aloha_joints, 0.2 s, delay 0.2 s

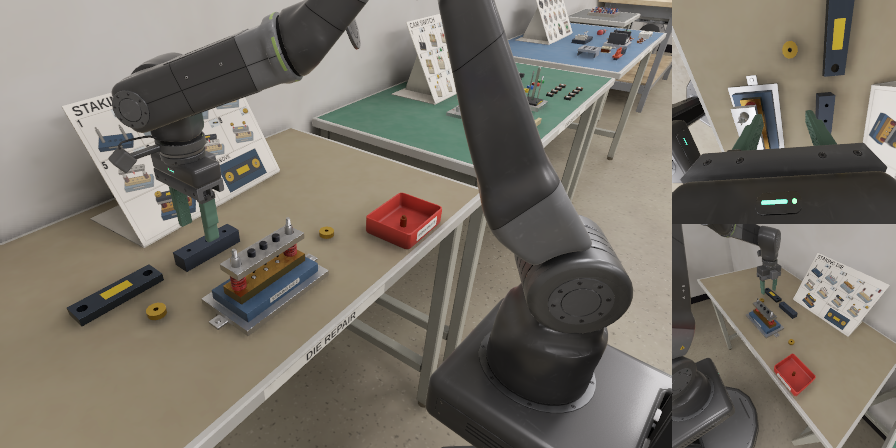R joints -34 38 73 0 70 -60, 548 249 142, -1 0 -100, 100 6 -1, 61. Torso joints 439. Base. Camera -36 546 544, 57 -61 -54, -73 -68 0
[-0.589, 0.660, 1.270, 0.002, 1.217, -1.045, 0.55, 0.439, 0.000, 0.000, 0.000]

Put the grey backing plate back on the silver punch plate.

[-0.625, 0.878, 0.974, 0.003, 1.290, -1.009, 0.55, 0.439, 0.000, 0.000, 0.000]
